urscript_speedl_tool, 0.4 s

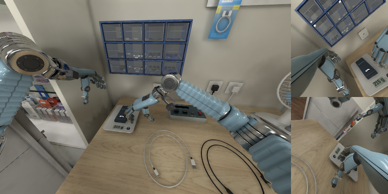R -19 359 357, 21 98 5, -97 20 15, 90, tips 16 36 127, 25 142 128, 7 143 127, -12 144 122, -27 146 106. L -230 219 388, 0 100 0, -15 0 -99, 108, tips 16 -23 126, 25 -155 127, 6 -155 127, -11 -156 122, -28 -156 103. Camera 433, 0 53 85, 100 0 0

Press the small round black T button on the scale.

speedl(in_tool([0.006, -0.008, 0.002, 0.01, 0.03, 0.00]), a=5) # right
rq_move(43) # right
set_thumb([0.000, 0.000, 0.000]) # right
set_index([0.000, 0.000, 0.000]) # right
set_middle([0.000, 0.000, 0.000]) # right
set_ring([0.000, 0.000, 0.000]) # right
set_little([0.000, 0.000, 0.000]) # right
speedl(in_tool([0.000, 0.000, 0.000, 0.00, 0.00, 0.00]), a=5) # left
rq_move(0) # left
set_thumb([0.000, 0.000, 0.000]) # left
set_index([0.000, 0.000, 0.000]) # left
set_middle([0.000, 0.000, 0.000]) # left
set_ring([0.000, 0.000, 0.000]) # left
set_little([0.000, 0.000, 0.000]) # left
